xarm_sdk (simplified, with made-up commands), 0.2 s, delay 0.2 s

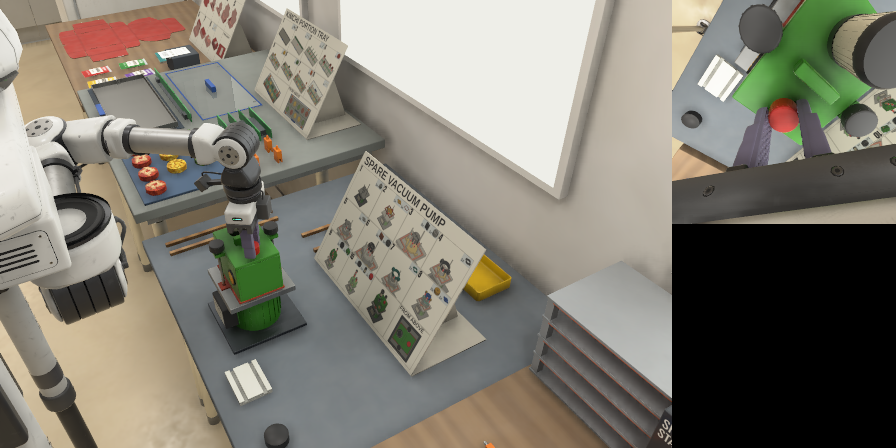R 538 138 231, 0 -1 -100, 58 82 -1, 27. Base. Camera 279 -741 953, 36 71 -60, 88 -47 -3
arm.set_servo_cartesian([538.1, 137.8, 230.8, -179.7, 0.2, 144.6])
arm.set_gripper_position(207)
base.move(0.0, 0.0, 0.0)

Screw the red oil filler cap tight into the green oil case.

arm.set_servo_cartesian([537.7, 138.8, 230.9, -179.8, 0.3, 98.3])
arm.set_gripper_position(0)
base.move(0.0, 0.1, 0.0)
